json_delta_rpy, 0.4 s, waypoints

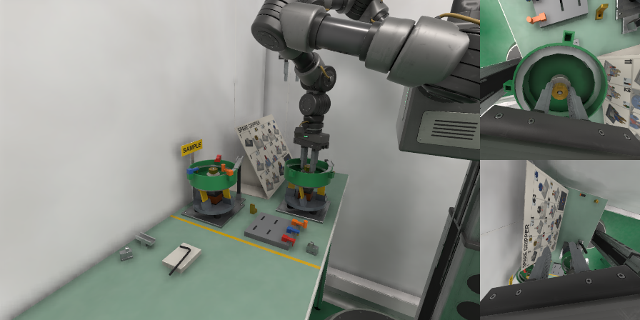R 531 -181 442, 0 0 -100, -87 -50 0, 36. L 370 48 157, 0 0 -100, 91 -42 0, 29. Base. Camera 179 844 442, 47 -82 -32, -86 -51 1

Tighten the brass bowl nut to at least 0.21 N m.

{"right": {"position": {"x": 0.6, "y": -0.1, "z": -0.5}, "rotation": {"roll": 0.3, "pitch": 0.0, "yaw": 0.0}}, "left": {"position": {"x": 0.4, "y": -0.8, "z": -0.1}, "rotation": {"roll": -0.1, "pitch": -0.1, "yaw": -57.4}, "grip": 0.00}, "base": {"forward": -0.8, "left": 0.0, "turn_left": 0.0}}
